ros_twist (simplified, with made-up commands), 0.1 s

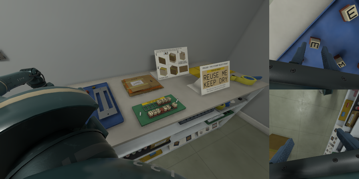R 306 -329 1148, 0 0 -100, 0 100 0, 110. L 14 773 923, 0 0 -100, 97 22 0, 40. Base. Head 44 38. Camera 91 60 1369, 57 55 -61, 70 -72 0

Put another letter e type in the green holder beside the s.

right_twist: {linear: {x: 0.000, y: 0.000, z: 0.000}, angular: {x: 0.00, y: 0.00, z: 0.00}}
right_gripper: {position: 0.110}
left_twist: {linear: {x: -0.001, y: 0.000, z: -0.040}, angular: {x: 0.00, y: 0.00, z: 0.00}}
left_gripper: {position: 0.040}
cmd_vel: {linear: {x: 0.000, y: 0.000}, angular: {z: 0.00}}
head: {pan: 0.00, tilt: 0.00}
